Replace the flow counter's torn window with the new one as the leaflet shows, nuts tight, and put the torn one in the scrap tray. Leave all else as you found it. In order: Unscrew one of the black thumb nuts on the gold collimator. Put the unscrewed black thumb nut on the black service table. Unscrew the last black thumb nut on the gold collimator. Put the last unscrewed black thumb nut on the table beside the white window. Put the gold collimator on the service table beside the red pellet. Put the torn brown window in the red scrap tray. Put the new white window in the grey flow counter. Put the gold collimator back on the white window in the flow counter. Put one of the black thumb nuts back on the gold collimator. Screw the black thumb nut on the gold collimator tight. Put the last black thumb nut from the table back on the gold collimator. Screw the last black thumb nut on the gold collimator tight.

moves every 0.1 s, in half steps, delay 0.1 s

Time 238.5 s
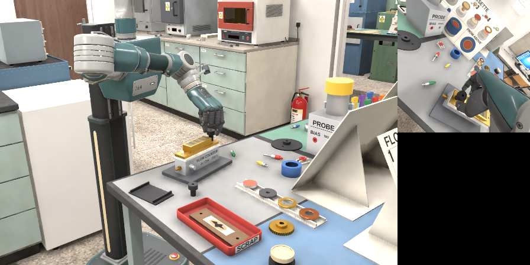C520 R504598542500600500576500436017t515525624i516570625m506545570r491541562l478540556e431530497

Rt486508500i513492500
Rt495509500i505491500
Rt503510500i497491499
Rt509511499i494490498
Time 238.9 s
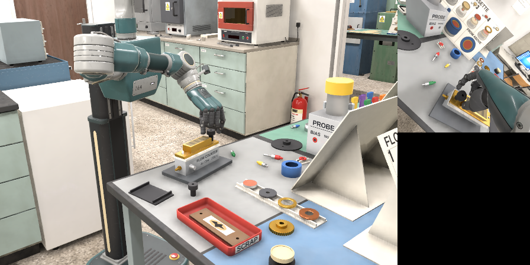C520 R504598542500600500576500436007t498532625i532563625m506545570r491541562l478540556e431530497

Rt509507500i495493498
Rt509506499
Rt509505499i495495498
Rt510505499i494495498
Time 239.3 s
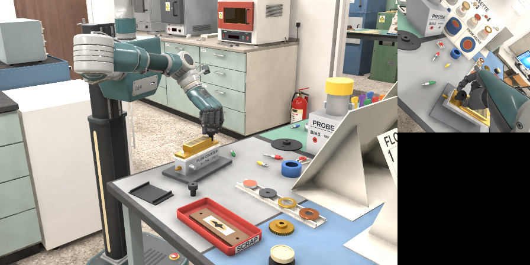C520 R504598542500600500576500436002t501535625i529559625m506545570r491541562l478540556e431530497

Rt511506498i493496497
Rt512507497i493495497
Rt511508497i493494497
Rt511509497i494493498
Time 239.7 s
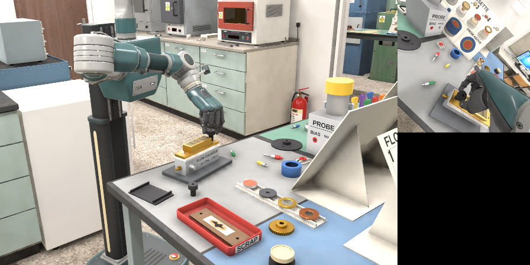C520 R504598542500600500576500436008t507531625i523563625m506545570r491541562l478540556e431531497

hold
Rt504500500i497501500
Rt502497500i498504500
Rt502495500i499505500
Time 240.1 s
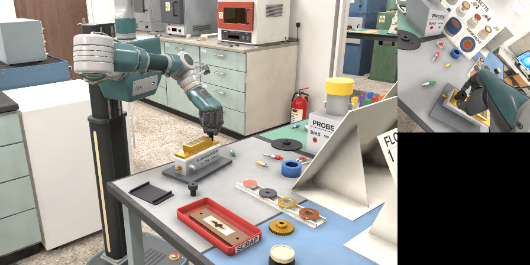C520 R504598542500600500576500436011t515529624i516566625m506544570r491541562l478540556e431531497

Rt498497500i502504500
Rt491500500i509501500
Rt484505500i514496500
Rt484508500i515492500
